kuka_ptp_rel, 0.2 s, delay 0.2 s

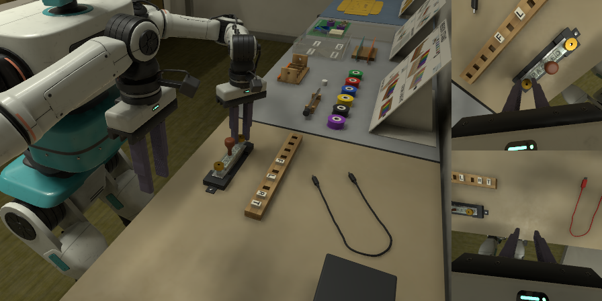R joints 100 50 -77 122 -74 103 79, 355 -189 188, 0 0 -100, -7 -100 0, 39. L joints 70 48 -70 118 81 -100 -153, 393 197 53, 0 0 -100, -64 -77 0, 26. Torso joints 256. Base. Camera 664 -628 613, -29 77 -57, 93 36 0

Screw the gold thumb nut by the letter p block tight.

L: GRIP(41.3)
